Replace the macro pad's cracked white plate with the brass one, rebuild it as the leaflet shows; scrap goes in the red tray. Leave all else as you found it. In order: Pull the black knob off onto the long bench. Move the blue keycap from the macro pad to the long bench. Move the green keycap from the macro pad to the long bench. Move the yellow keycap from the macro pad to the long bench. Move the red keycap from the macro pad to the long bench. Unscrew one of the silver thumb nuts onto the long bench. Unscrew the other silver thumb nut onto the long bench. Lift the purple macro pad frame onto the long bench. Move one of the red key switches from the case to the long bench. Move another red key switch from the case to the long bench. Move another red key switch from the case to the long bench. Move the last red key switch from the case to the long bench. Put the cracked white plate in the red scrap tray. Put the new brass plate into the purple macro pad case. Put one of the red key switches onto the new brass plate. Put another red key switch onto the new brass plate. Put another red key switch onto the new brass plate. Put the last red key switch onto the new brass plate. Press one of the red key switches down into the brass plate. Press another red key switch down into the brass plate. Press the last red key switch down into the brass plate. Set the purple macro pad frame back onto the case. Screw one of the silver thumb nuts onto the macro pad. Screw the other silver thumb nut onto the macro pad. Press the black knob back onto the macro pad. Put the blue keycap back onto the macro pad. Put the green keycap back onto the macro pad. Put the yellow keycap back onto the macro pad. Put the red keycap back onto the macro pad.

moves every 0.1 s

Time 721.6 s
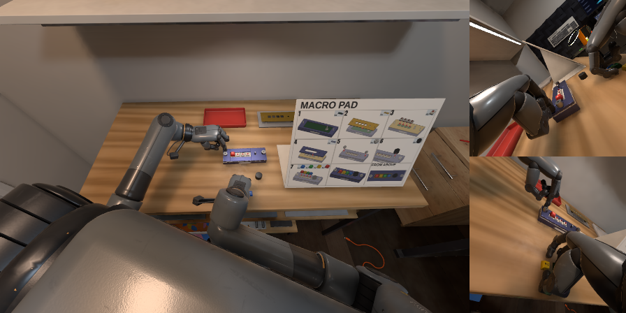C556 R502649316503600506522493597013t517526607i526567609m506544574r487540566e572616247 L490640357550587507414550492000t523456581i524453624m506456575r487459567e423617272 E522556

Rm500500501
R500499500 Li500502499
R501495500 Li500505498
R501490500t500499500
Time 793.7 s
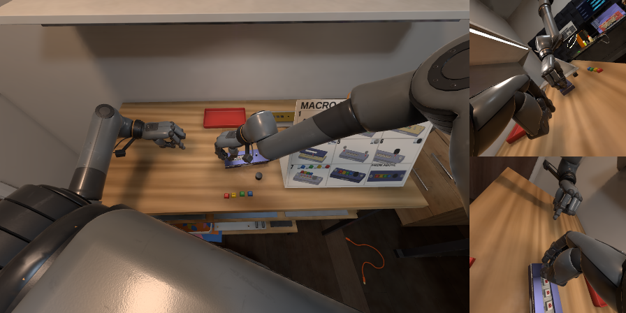C556 R492639349494600503407494536007t517536623i525560624m506558624r486543556e565529297 L452633354549587507414550492000t523456581i523453624m506456575r487459567e409610267 E522556

hold
hold
R501499499
R501498499
hold
Rt501506499m500498499
Rt501507498m500497498
Rt501508497i499494498
hold
hold
Rt501508498m500497499
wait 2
R500500500
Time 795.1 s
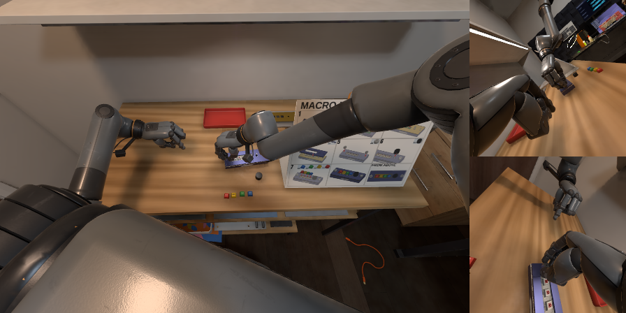C556 R492639348494600503407494536007t517536623i525561624m506558624r486543556e565529296 L452633354549587507414550492000t523456581i523453624m506456575r487459567e409610267 E522556

R501501500t501506498i500495499
Rt500502500i500498500m500499500
Rt500499500i500501500m500501500
Rt500498500m500502500
Rt500498500i500502500m500502500
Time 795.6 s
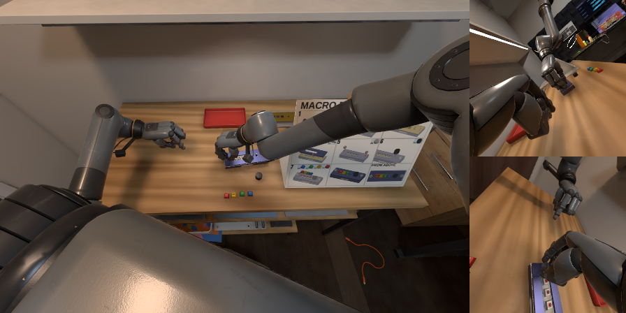C556 R493639349494600503407494536011t517534623i525563625m506560624r486543556e565529297 L452633354549587507414550492000t523456581i523453624m506456575r487459567e409610267 E522556

Ri500501500
R500501500500501500500t500499500m500501500
R499501500500506500500
R499500499500513500500
R500500499500521500500t500499500m500501500r500499502
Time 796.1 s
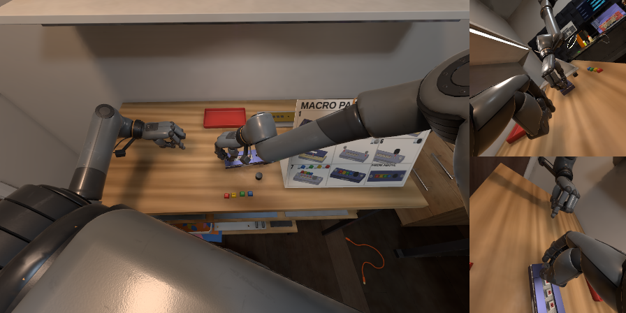C556 R492639349495600503411494544012t517533623i525563625m506561624r486543556e572534296 L452633354549587507414550492000t523456581i523453624m506456575r487459567e410610267 E522556

R501500499500527500500t500499500i500499500e535544493
R501500500500530500500r500499502
R499499501501530500500t500499500
R499500501501530500500i500498499
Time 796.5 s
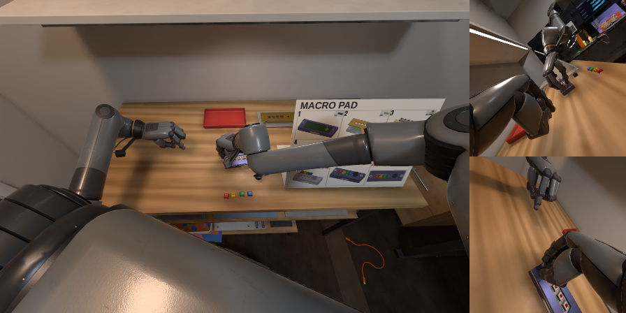C556 R493639349497600505437494577014t517533623i525563625m506562624r487541558e582551293 L452633354549587507414550492000t523456581i523453624m506456575r487459567e409610267 E522556

R499500500500530500500i500498499e494520500
R498500499500530500500e488514503
R499500499500530499500e485513504
R499500499500530499500e482513504
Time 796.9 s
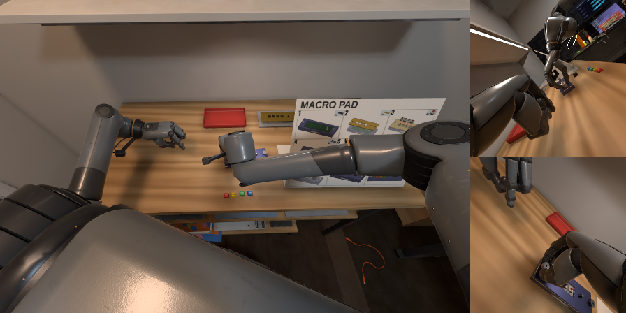C556 R493638349499600506477494597013t517532623i525562624m506562624r487541559e578558294 L452632354549587507414550492000t523456581i523453624m506456575r487459567e409610267 E522556

R499500500500530499500e479512504
R499500501500530499500e477512503
R499501500500530499500e476513503
R499500500501530500500e475512502
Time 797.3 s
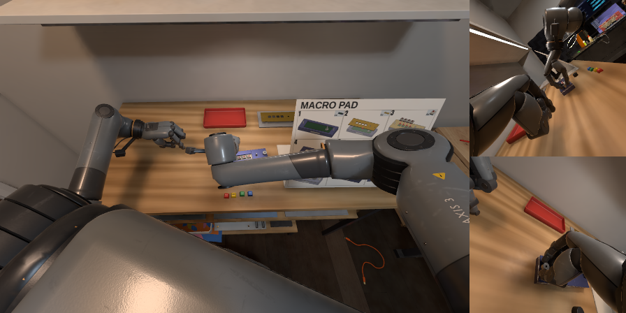C556 R494639349502600505522494597013t517532623i525562624m506562624r487541559e569564295 L452632354549587507414550492000t523456581i523453624m506456575r487459567e409610267 E522556

R499500500501530499500e474512501
R499500501500530499500e472512499
R499501500500528500500e473511499
R499500500500523500500i500501500r500500503e477502500
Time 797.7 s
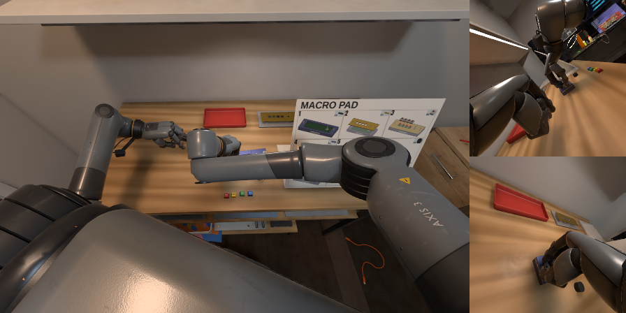C556 R494639348504600505561494579013t517532623i525561624m506562624r487541559e558569295 L452633354549587507414550492000t523456581i523453624m506456575r487459567e409610267 E522556

R500500500500517499500t500499500r500499504e482495502
R500500500500509499500m500501500r500499505e489494502
Rr500499504
Rr500500504
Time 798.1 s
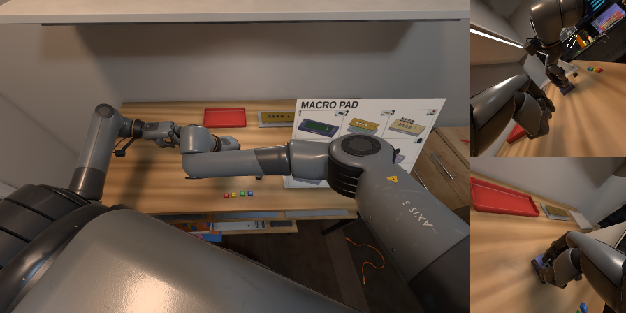C556 R494639348506600504573493568015t517531623i525562624m506563624r487540564e553567296 L452632354549587507414550492000t523456581i523453624m506456575r487459567e409610267 E522556

hold
Rt500502500m500498500r500500502
Rt500504500i500497500m500495500
hold
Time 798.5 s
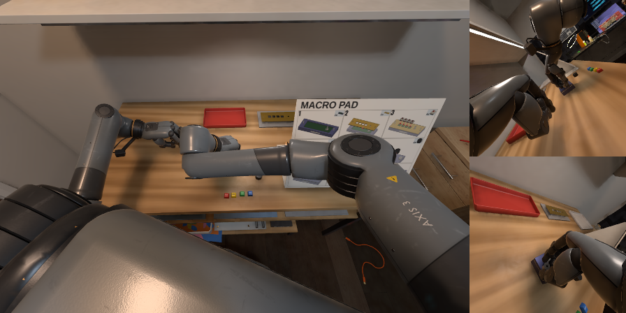C556 R494639348506600504573493568013t517533623i525562624m506561624r487540566e553567296 L452632354549587507414550492000t523456581i523453624m506456575r487459567e409610267 E522556

Rt500503500m500495500
R501500500t500499500i500501500m500499500
Rt500504499i500499500m500498499r500500499
Rt501508497i500498499m500497498r500500497
Rt501507498m500498498
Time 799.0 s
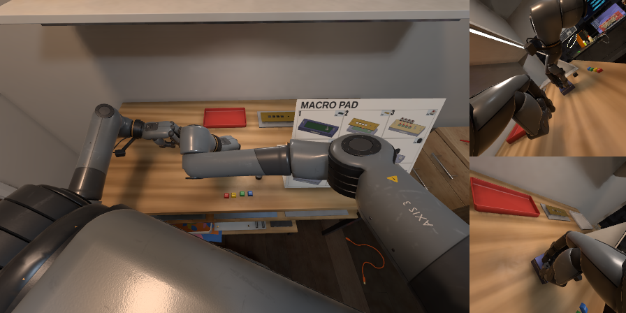C556 R494639348506600504573493568009t517534623i525560624m506558624r487540565e553567296 L452632354549587507414550492000t523456581i523453624m506456575r487459567e409610267 E522556

Rt500504499i500499500m500498499r500500497
R501499500500495500500t500505499r500500497
R501499499500490500500t500506499i500498500m500497499r500500497
R501499499500484500500r500500497
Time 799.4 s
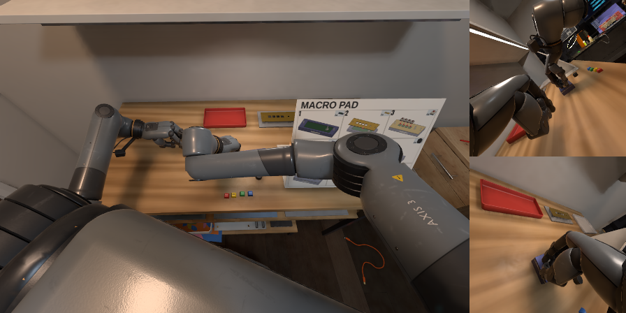C556 R494639348505600504565493575008t517535623i525561624m506558624r487540561e555567296 L452633354549587507414550492000t523456581i523453624m506456575r487459567e409610267 E522556

R501500500500479500500t501507498i500497499r500500497
R501500500500477500500i500496499m500497499
R501499500500476501500t500508498m500497499r500501498e520487501
R501499500500476501500i500496499r500501498
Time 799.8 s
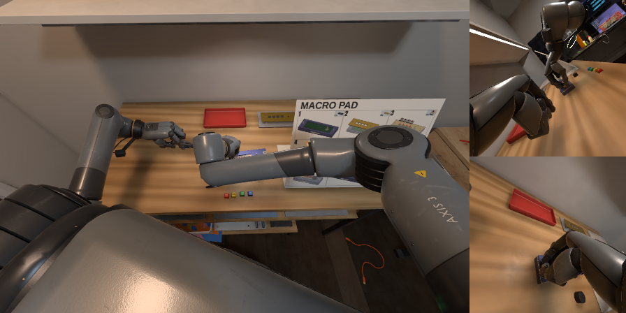C556 R494640348503600506536494593007t518536623i525560624m506557624r487541558e563564296 L452633354549587507414550492000t523456581i523453624m506456575r487459567e409610267 E522556

R501499500500476500500t499509497i500495498m500496498
R501499500500476500500r500501499
R501499500500477500500
R501499499500477501500e518489498
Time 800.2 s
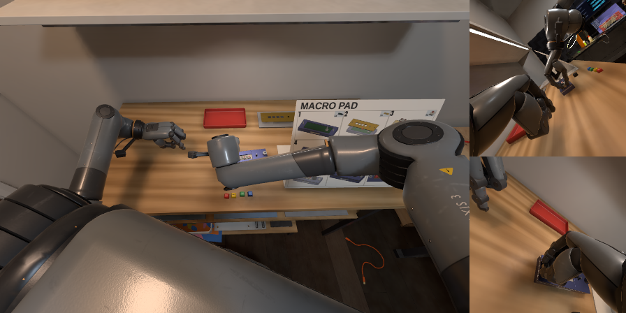C556 R494640349502600506502494600006t518536623i525560624m506557624r487542557e571560296 L452633354549587507414550492000t523456581i523453624m506456575r487459567e410610267 E522556

R501499499500476501500e517488498
R501499499500476500500e516489497
R501499500500476500500e514490497
R501499500500476500500e513489497
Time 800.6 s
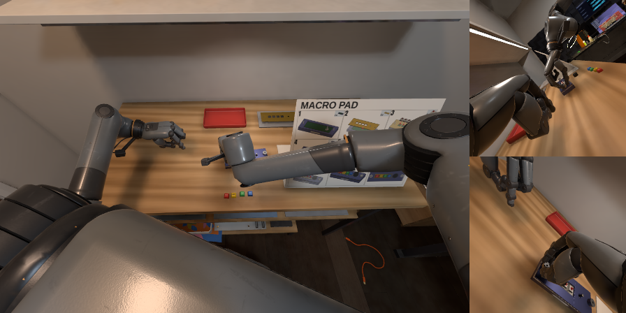C556 R493639349499600507467494594006t518536623i525560624m506557624r487542557e578554295 L452632354549587507414550492000t523456581i523453624m506456575r487459567e409610267 E522556

R501499500500476501500e511489497
R501499500499476501500
R501499500499476500500
R501499500500477500500
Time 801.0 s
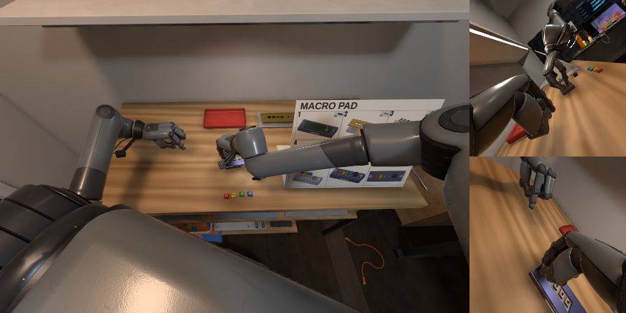C556 R493640349497600505437494577006t517536623i525560624m506558624r487542557e581550294 L452633354549587507414550492000t523456581i523453624m506456575r487459567e409610267 E522556

R501499500500477500500
R501499501500476500500
R501500501500476501500
R500499500499477501500
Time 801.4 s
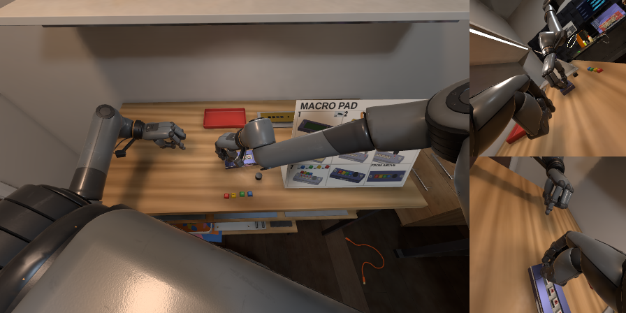C556 R493640349495600504416494554006t517536623i525560624m506557624r487542557e577541295 L452633354549587507414550492000t523456581i523453624m506456575r487459567e409610267 E522556

R501499500500478500500
R501499501500482500500
R501498501500487500500e467481500
R501498501500493500500e483492500
